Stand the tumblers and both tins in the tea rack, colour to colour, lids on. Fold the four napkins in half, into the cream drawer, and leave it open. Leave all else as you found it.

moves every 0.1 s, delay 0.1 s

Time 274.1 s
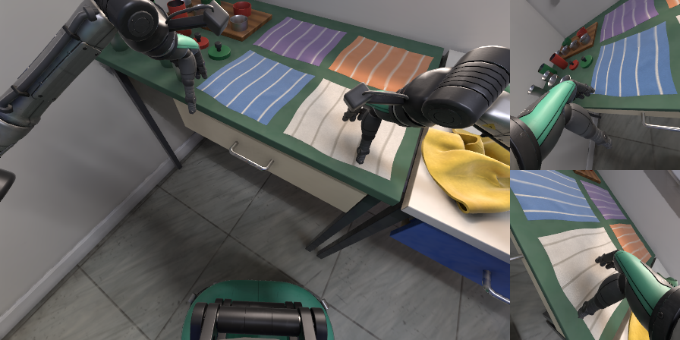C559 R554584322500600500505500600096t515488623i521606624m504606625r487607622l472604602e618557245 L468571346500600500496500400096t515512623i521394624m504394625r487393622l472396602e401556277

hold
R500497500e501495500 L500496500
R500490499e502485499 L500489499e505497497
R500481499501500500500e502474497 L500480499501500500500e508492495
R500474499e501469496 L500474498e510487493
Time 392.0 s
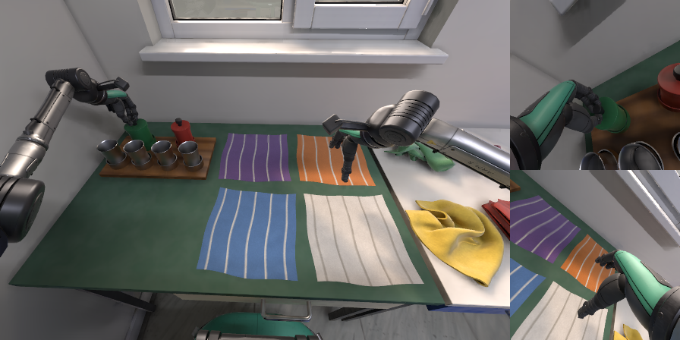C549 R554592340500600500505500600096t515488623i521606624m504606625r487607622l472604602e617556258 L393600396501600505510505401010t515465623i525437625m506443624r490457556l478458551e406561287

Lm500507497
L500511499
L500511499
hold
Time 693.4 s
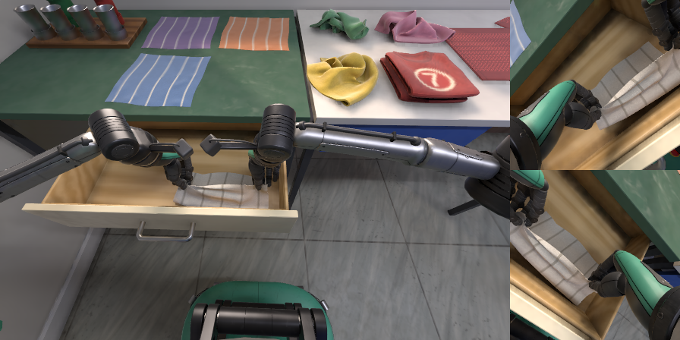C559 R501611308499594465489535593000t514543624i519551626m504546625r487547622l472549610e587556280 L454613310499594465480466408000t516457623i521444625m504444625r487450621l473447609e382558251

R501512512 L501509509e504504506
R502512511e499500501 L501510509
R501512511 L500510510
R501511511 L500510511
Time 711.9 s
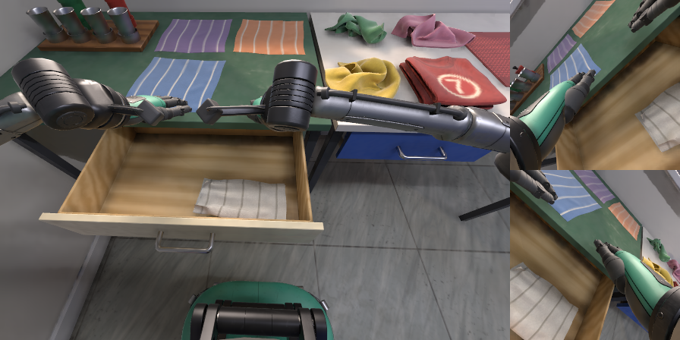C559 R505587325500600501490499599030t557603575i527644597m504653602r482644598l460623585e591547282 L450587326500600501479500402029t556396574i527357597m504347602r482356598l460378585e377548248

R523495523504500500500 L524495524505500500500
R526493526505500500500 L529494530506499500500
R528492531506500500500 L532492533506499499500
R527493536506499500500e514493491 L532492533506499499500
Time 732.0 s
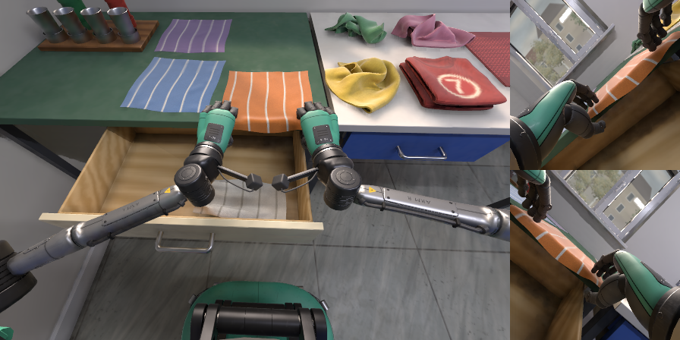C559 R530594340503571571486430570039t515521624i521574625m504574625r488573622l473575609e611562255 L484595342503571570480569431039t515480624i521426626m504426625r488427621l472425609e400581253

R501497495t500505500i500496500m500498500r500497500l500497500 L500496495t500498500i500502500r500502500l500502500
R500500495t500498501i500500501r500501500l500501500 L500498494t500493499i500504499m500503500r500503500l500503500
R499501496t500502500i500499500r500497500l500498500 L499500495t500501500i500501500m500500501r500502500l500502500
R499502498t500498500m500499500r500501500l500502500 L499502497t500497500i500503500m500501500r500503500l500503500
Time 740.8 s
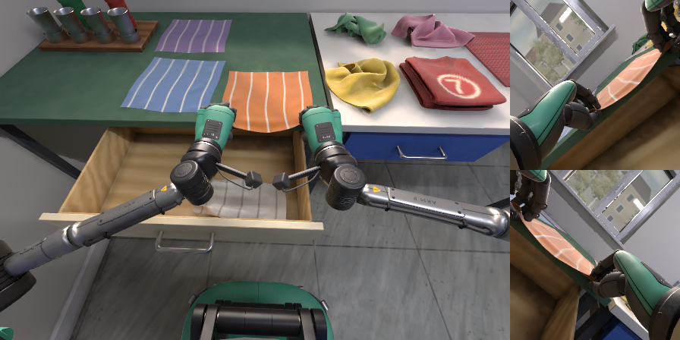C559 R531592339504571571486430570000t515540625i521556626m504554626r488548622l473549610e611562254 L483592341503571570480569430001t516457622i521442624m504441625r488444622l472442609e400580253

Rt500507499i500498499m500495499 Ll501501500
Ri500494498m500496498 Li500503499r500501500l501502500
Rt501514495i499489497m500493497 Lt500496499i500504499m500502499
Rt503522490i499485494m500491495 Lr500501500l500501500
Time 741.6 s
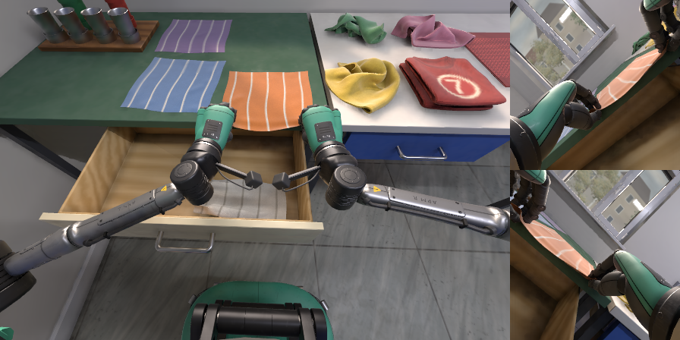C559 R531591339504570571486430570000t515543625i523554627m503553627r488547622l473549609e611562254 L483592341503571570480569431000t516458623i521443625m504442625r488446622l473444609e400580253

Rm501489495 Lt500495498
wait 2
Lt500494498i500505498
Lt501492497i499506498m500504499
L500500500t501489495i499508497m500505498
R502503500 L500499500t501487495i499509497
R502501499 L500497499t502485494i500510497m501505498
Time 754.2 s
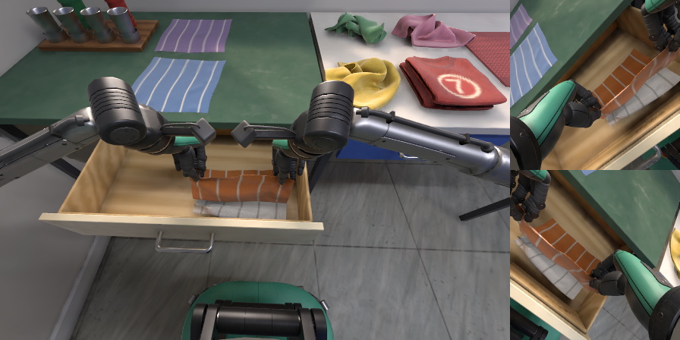C559 R514597304499595469487530594000t514545624i522554627m504552627r488547622l473549609e600556272 L466596306499595469479469407000t515456623i521443626m504447624r488450622l472448609e386557260

R501516504 L499516503
R501517507 L500517505t501493497
R501516508501500500500 L500516507501500500500t501490496i499509497m500502499
R502515509502500500500 L501516508502500500500t501488495i499510496m500503499
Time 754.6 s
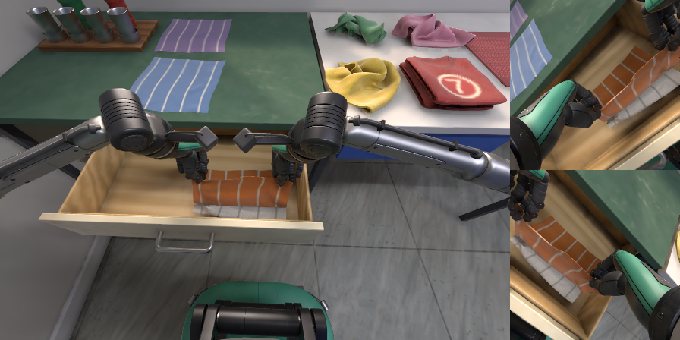C559 R514602305499595469487531594000t514545624i522554627m504552627r488547622l473549609e600558271 L466602307499595469479469407000t515456623i521443626m504447624r488450622l472448609e386559259

R502514511502500500500 L500515510t502486494i499512496
R501513513502500500500 L500514511502500500500t502484493i500513495m501504498
R500514514503500500500 L500514511503500500500t502482492i499514495
R501514514 L501514510503500500500
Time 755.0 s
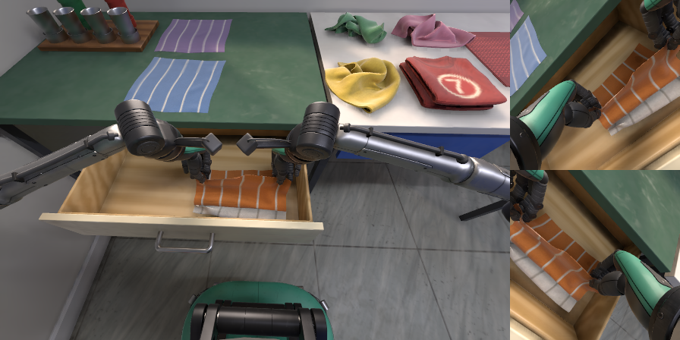C559 R514609310499596471487528595000t514545624i522554627m504552627r488547622l473549609e599560270 L467609312499596471479472407000t516455623i522443626m504447624r488450622l472448609e388562259

R501514514503500500500 L501515510503500500500
R501514514504500500500 L501515511503500500500t502484493i500513495
R501514513504500500500 L499515512504500500500t503482492i500514495
R500514513504500500500 L498514511505500500500
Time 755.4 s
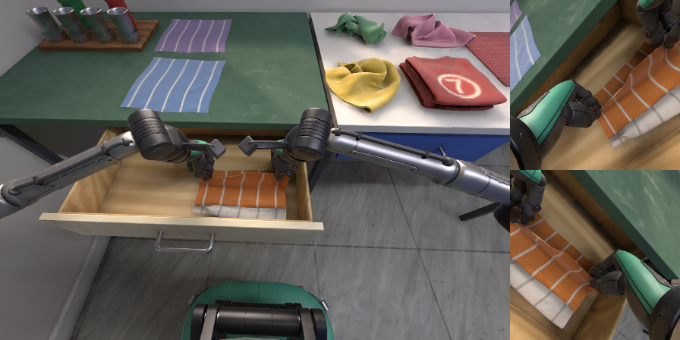C559 R515614316499597475487525596000t514545624i522554627m504552627r488547622l473549609e598562270 L467614316499597474479475406000t515455623i521443626m504447624r488450622l472448609e389564259

R501514513505500500500 L499514510505500500500
R502514512505501500500e499501500 L500514509504500500500m500505498
R501511509 L500511508503500500500i498514494
R501507507503500500500 L500507505503500500500
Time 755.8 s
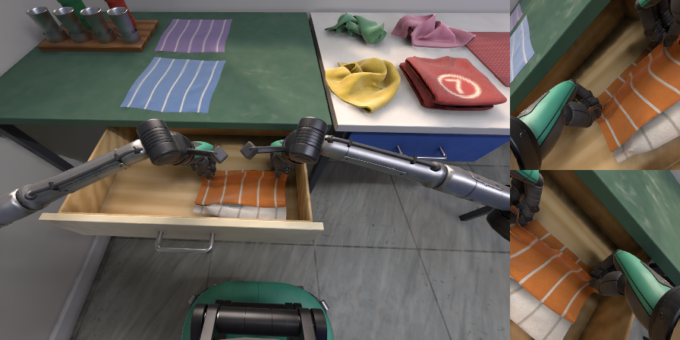C559 R515620321499598480487519597000t514545624i522554627m504552627r488547622l473549609e597563270 L467620320499598480478480404000t516455623i522443626m504447624r488450622l472448609e390566259

R500504503 Ll500501500
hold
Lt502485493i499513495m500503498
L499500500t501488495i499512496m500503499
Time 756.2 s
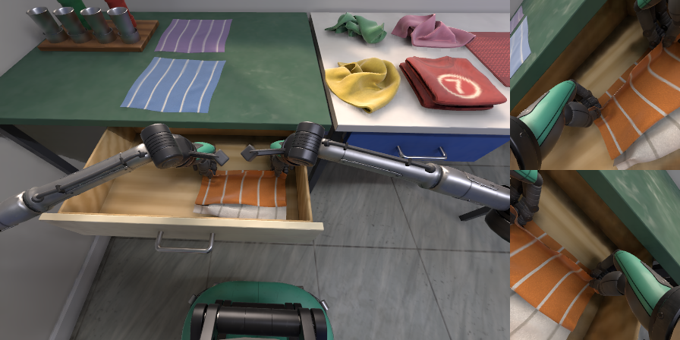C559 R515622323499599483487517598000t514545624i522554627m504552627r488547622l473549609e596564270 L467622322499598483478483404000t515454623i521442626m504448625r488450622l472449609e391567258

Lt501495498i500509497m500501499
hold
Lt501492497i499510497
Lt500494498i499508497
hold
Lt500493497i499509497
Lt500494498i499509497
hold
Lt500493497
hold
R500499501 L500500501t500494498
R500500502 L501500502501500500500
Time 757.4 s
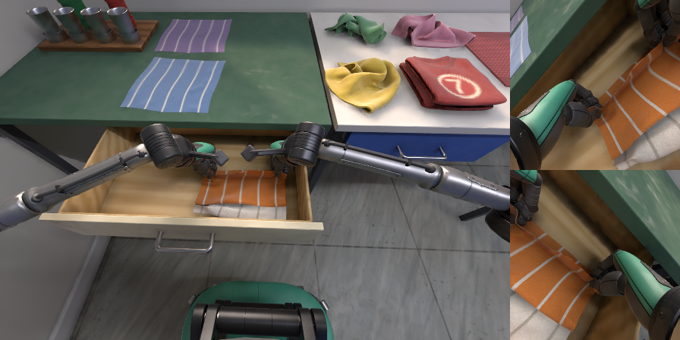C559 R515622323499599483487517598000t514545624i522554627m504552627r488547622l473549609e596564270 L467622322499598483478483404000t516455623i522443626m504447624r488450622l472449609e391567258

R500500503501500500500 L501500502
R500501502 L500500502501500499500
R500500501501500500500
hold
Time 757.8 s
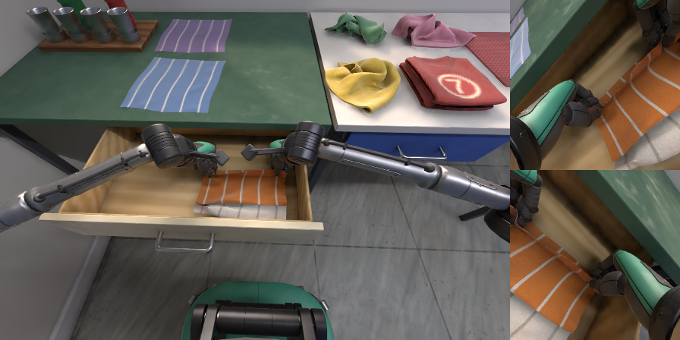C559 R515623324499599484487516598000t514545624i522554627m504552627r488547622l473549609e596564270 L467622322499599484478484404000t516455623i522442626m504447624r488450622l472449609e391567258

hold
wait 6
Rt503518492i498486495m501494496r499502500l499502500 L500499500t500497498i499506497m500499500r500498500l500498500
R500499502t502501498i499500498m500505498r499508500l498511501 L500498501t500508500i499497499m500491501r499489501l499490501
R500497503t501481500i499514500m500514499r499526502l499524501 L500497503t499521501i500487499m500483501r499477501l499482501
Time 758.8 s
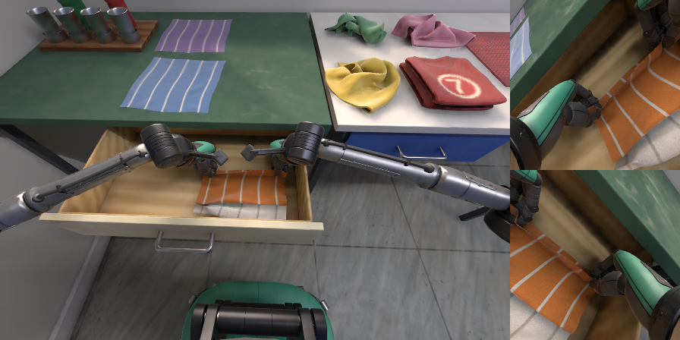C559 R515623324499599484487516598000t514545624i522555627m504553626r487550622l472553610e596564270 L467622323500599484478484404000t516456623i521442625m504445624r487447622l472446610e391567258

R500496503t501475501i499518500m500518500r500524500l501523500 L500496504t499524502i500484500m500486500r500483500l501479500
R500495503t501476501i499518499m501514500r501516499 L501495503m500487500r501492499
R500495503t500488500i500509499m500510500l501506499 L501495503r501494499l501492499
R499494502t500497500 L501494502i500498500
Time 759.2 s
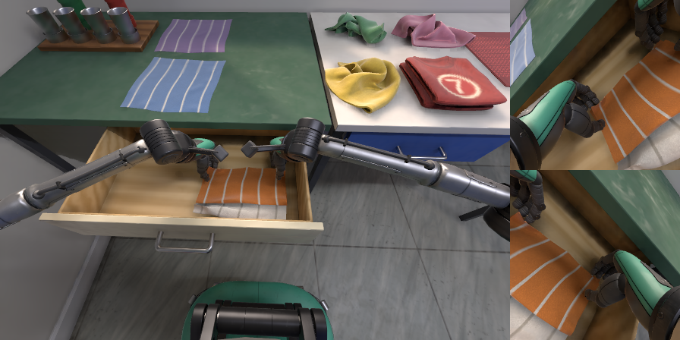C559 R515621326499599484487516598039t515519624i521574625m504572625r487574622l472576610e596563271 L467620324500599484478484404038t515479625i521427625m504426625r488429622l472425610e391567259

R499494501i501500500r500501500 L501493502
R499490500i500499500 L501489501
R500487499 L500486500
R500481499 L500481499
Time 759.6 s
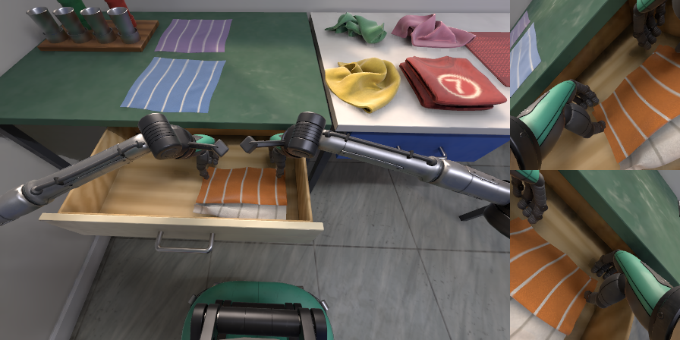C559 R515618326499599484487515598040t515519625i521574625m504575626r487575622l472577610e596563271 L467617325500599484478484404040t515480625i521426625m504425625r488425622l472424609e392566260

R500478499 L500477499
R499477499 L500477499
R499481498 L500480500
R499488498 L500488500
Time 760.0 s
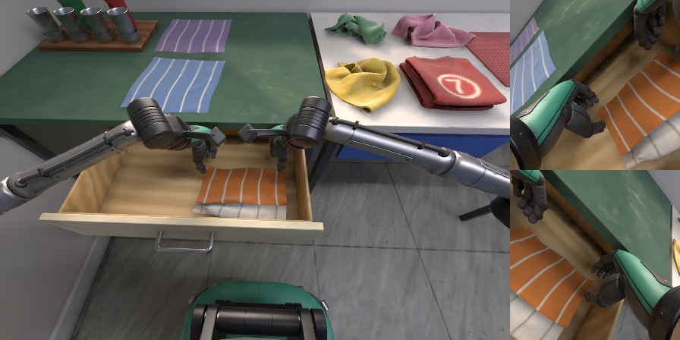C559 R514609325499599484487515598040t515519625i521574625m504575626r487575622l472577610e596560272 L467608324500599484478484404040t515480625i521426625m504425625r488425622l472424609e391564261

R500495499
hold
hold
R500494500502500500500 L500495499502500500500e497495500
R501488500505500500500 L500489499505499500500
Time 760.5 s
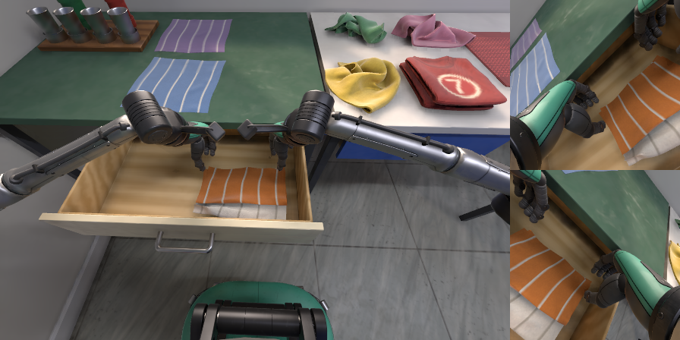C559 R514608325499599484487515598040t515519625i521574625m504575626r487575622l472577610e597559273 L467607325500599484478484404040t515480625i521426625m504425625r488425622l472424609e390563262

R502480501507500500500 L500482499507499500500
R503475501509500499500t500502500i500498500m500497500r500497500l500499500e506490500 L501477500509500500500t500498500i500503500m500502500r500502500l500502500
R506471502510500499500t500506499m500498499l500498500e508487500 L504472502510500500500t501495499i500502500m500501500
R509469503510500499500t500503500i500498500m500497500l500499500 L508470505510500500500t501490499i500504500m500502500r500505500l500505500
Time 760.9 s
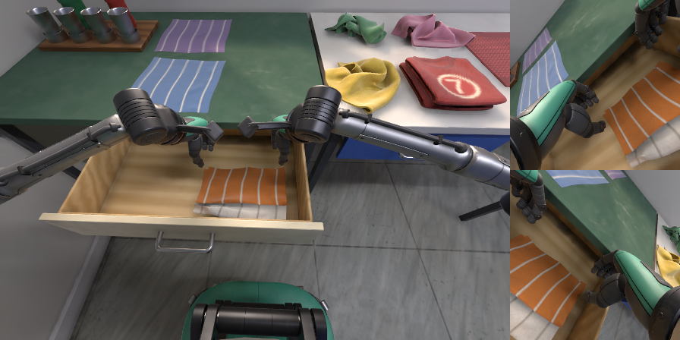C559 R515601326499600493487507599039t515520625i521573625m504574626r487574622l472577610e598557272 L467601325500600493479493403039t515480625i521426625m504426625r488426622l472424609e389561261

R515469507508501500500t500504500i500495500m500495500r500495500l500497500 L513470509509500500500t500495500i500504500m500504500
R518469510507500500500t500506500i500492500m500493500r500492500l500493500 L518470512507500500500t500496500i500507500m500507500r500507500l500507500
R520473511506500500500t500510500i500489500m500489500r500489500l500489500 L520471514506500500500t500496500i500511500m500511500r500510500
R519475510506500500500t500504499i500498499m500499499r500495500l500492500 L520473513506500500500t500497500i500505500m500505500r500505500l500505500
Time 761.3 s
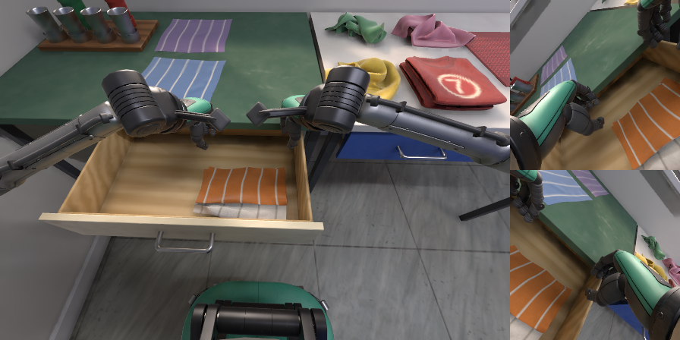C559 R520588329500600505487495599027t515526624i521568625m504568625r487568622l472572610e603552271 L472589328500600505479505402026t515473624i521432625m504430625r488432622l472430609e391560265

R517478509505500500500t499500500i500498500m500499500l501498499 L517478511505500500500t500498500i500505500m500505500r500505500l500506500
R513482508504500499500t500503500i500495500m500495500r500495500l501495499 L513483509504500500500t500498500i500505500m500505500r500505500l500506500
R508487505t500502500i500496500m500496500l500494500 L509488506503500499500t500497500r500505500l501506500
R505492503502500500500t500504500i500494500m500495500r500494500l500496500 L505492504t499497500i500506500m500505500r500506500l501506500
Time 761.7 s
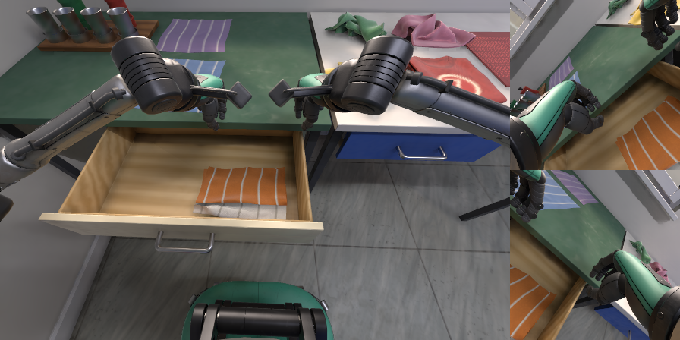C559 R528579333501599513487487598014t515532624i521560625m504561625r487560622l473562609e608548267 L480579334500599513479512403013t516469624i521442626m504440625r488441622l472439609e399561273

R502496501t500504500i500495500m500495500r500494500l500495500 L502496502501500500500t499496500i500506500m500505500r500505500l500506500
R501498500i500495500r500494500l500495500 Lt500496500i500506500m500505500r500506500l500506500
Rt500504500i500494500m500495500l500495500 Lt500496500m500505500
Rt500504500m500495500l500496500 Lt500496500m500504500
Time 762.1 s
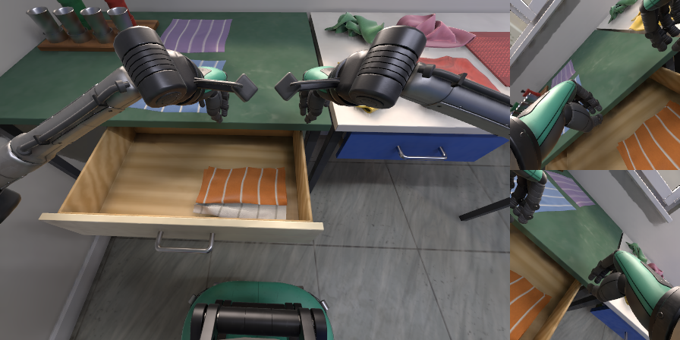C559 R528577334500599514487486598005t515536624i521555626m504556625r487553622l472557609e609548267 L481577335500599514479514403003t515465624i521447626m504445625r488447622l472445610e400561274

Rt500504500m500495500 Lt500496500
Rt500504500 Lt500496500 B500503500
Rt500504500m500499500 Lt500495500 B499510500
Rt500507498i500495498m501498499 Lt500496499i500503499m500502500 B498522500
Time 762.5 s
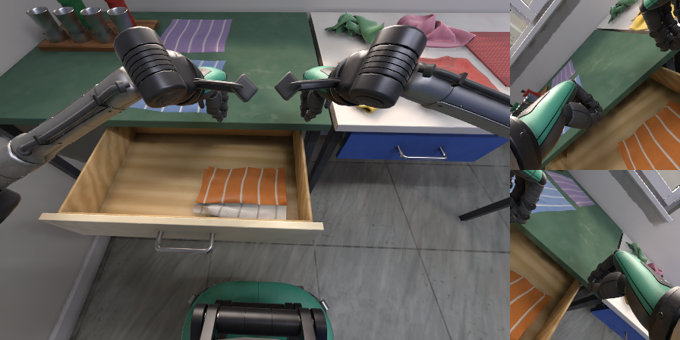C559 R528577334500599514487486598000t515540625i521551626m504550625r487551622l472553609e607547267 L480577335500599514479514403000t515460624i521449626m504449625r488449622l472447609e398561274

Rt501512495i499492497m501497498 Lt501490496i499507497m501503498 B498534501
Rt502518492i499489495m500495497 Lt502487494i499509496m501504498 B497545501
Rt503521490i498487494m500495497 Lt503479490i498512494m501505497 B496552501
Rt503520491 B496559501
